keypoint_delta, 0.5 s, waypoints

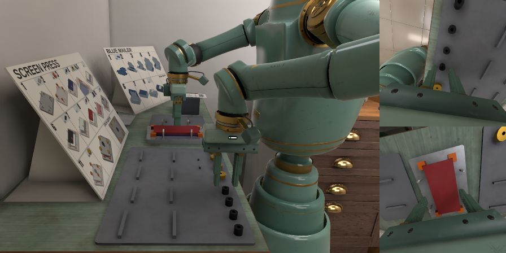R -32 268 905, 0 100 0, 11 0 -99, 78. L 93 295 546, 0 100 0, -100 0 -5, 29. Base. Camera 334, 2 31 95, 100 -5 0

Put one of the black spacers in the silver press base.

R426464549505500492494499508 L501503499495501499504501499 B500500500
